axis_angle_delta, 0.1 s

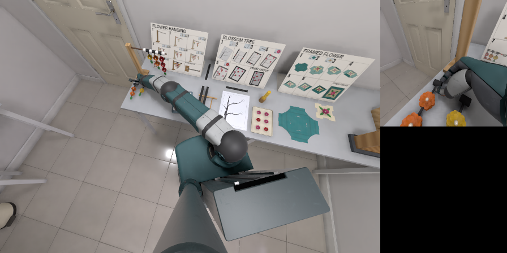R 760 427 14, 11 62 -78, 98 -20 -2, 5, tips 16 33 124, 16 62 125, 6 44 71. Base. Camera -5 161 836, 35 -8 -93, -22 -97 0

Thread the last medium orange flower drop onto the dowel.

position: 0.0 -0.1 1.2; gripper: 0.0; thumb: 0.0 0.3 -0.1; index: 0.0 -0.3 -0.1; middle: 0.0 0.0 -0.2
base: 0.0 0.0 0.0
